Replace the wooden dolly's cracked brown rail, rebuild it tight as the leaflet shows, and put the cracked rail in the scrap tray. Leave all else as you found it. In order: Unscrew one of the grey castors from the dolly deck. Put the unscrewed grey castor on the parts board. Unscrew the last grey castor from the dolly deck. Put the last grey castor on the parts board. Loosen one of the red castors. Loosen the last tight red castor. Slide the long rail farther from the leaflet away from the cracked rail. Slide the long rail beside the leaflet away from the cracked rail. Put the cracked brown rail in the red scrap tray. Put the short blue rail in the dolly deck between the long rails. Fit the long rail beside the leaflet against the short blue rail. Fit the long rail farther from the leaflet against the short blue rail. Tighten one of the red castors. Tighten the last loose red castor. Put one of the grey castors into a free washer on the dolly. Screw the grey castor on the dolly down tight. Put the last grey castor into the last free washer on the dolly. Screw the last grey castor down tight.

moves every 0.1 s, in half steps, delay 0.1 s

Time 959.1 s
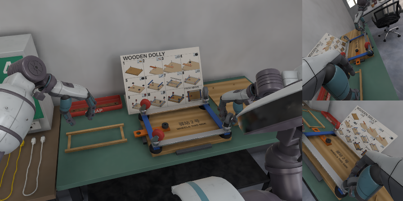C535 R577668451499600500445500584020t518537652i530577654m506580655e708608412 L431642424500600500417500444043t521473653i529410655m505411655e400625309

Rt511525492
hold
R503500497500504500500
R503500497500516500500
R503500497500528500500t513525492
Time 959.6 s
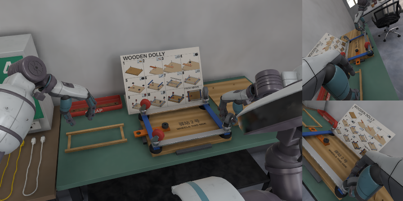C535 R577668451499600500450499587020t518538652i530577654m506580655e707608413 L431642424500600500417500444043t521473653i529410655m505411655e399625309

R501500496499536497500e471484525
R501500496499538497500
R501500496501538498500
R499500496501538498500
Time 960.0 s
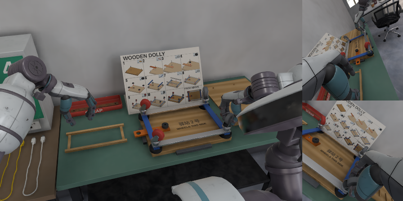C535 R578668451499600500472500596021t518537652i530577654m506580655e702606417 L431642424500600500417500444043t521473653i529410655m505411655e399625309

R499500496501538498500e461482530
R501500496501536498500t515525491
R501500496501524498500
R501500496498512499500
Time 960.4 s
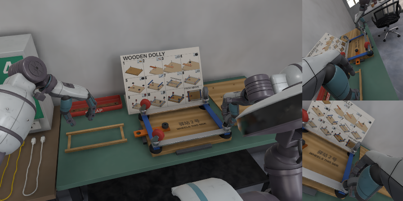C535 R577668451500600501492499600021t516537652i530576654m506580655e696603421 L431642424500600500417500444043t521473653i529410655m505411655e399626309

Rt517526491m500486494
hold
R499500496501502498500t513520495i499489496m500489496
R499498496501488498500t505507499i500496499m500496499
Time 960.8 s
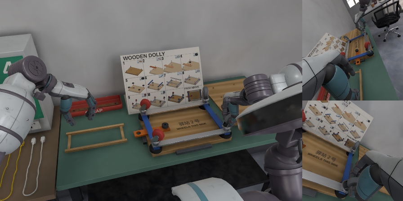C535 R578668451499600500492500600021t517537652i530576654m506580655e696603422 L431642424500600500417500444043t521473653i529410655m505411655e399626309

R501498496498474499500t500499500i500501500m500501500
R501500496498466499500e533506475
R501500498500466500500t499499500m500501500
R501500498500478500500t499499500i500499500m500501500
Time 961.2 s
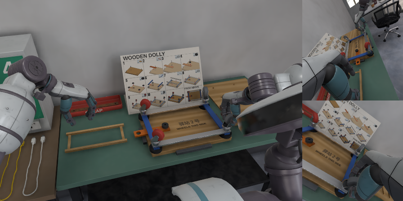C535 R578668451500600501471500596025t517535652i530579655m506582655e701605417 L431641424500600500417500444043t521473653i529410655m505411655e399626309

R501498498499490502500t500497500i500501500m500503500
R499488497t501493500i500507499m500507499
R499474497t503490500i499512499m500508499
R498462499t504489500i499515499m500510499
